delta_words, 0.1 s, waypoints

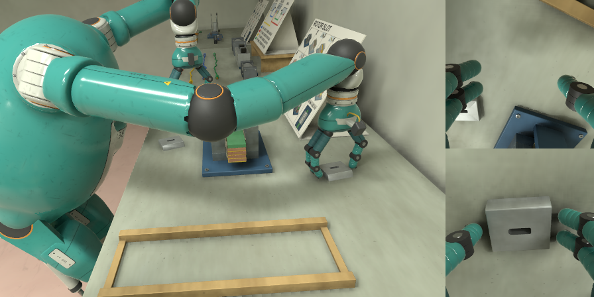R 229 383 691, 0 100 0, -97 0 -26, 72, tips 0 -45 145, 12 44 146, -12 44 146. L -110 308 1020, 0 100 0, 93 0 38, 72, tips 0 46 145, 12 -44 147, -12 -44 147. Base. Camera 401, -2 43 90, 100 5 0

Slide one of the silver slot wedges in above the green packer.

R up 1 close 18t500512500i500488500m500488500 L right 0 open 1t500500500i500500500m500500500 B500500500
